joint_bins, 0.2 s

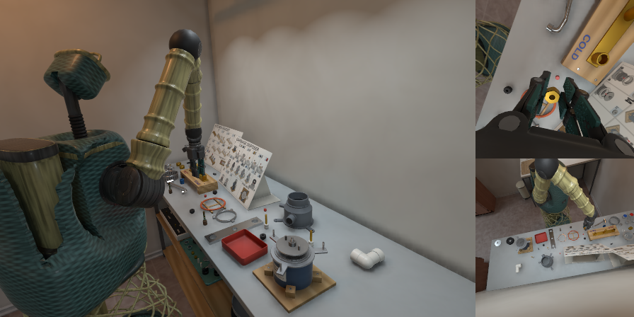R joints 150 4 25 122 -28 -35 -29, 592 -44 144, 0 1 -100, 96 -29 0, 27. Torso joints 529. Base. Camera -473 -921 667, 82 48 -32, 49 -87 -7

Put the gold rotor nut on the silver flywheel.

134 137 113 133 129 129 134 27 128 128 128 128
